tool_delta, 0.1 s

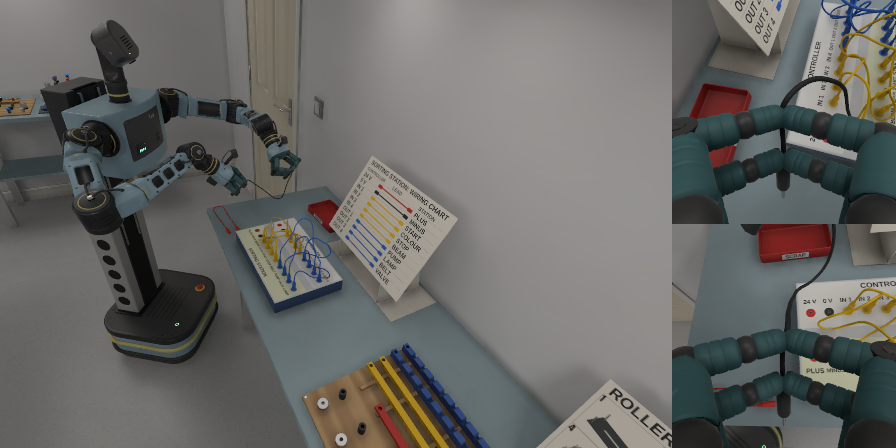R -267 639 1088, 61 68 40, 49 7 -87, 0, tips 19 -5 109, 19 7 109, -19 5 110, -19 -7 109. L -111 629 1174, 55 66 -50, -71 7 -70, 0, tips 19 5 109, 19 -6 109, -19 -6 108, -19 6 108. Base. Camera 862, 5 58 81, 100 -9 0

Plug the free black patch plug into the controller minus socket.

R487537500508530507500t500509493i500486488m500487488r500513489 L474547522499538508501t500490492i500514487m500514488r500486488 B500500500
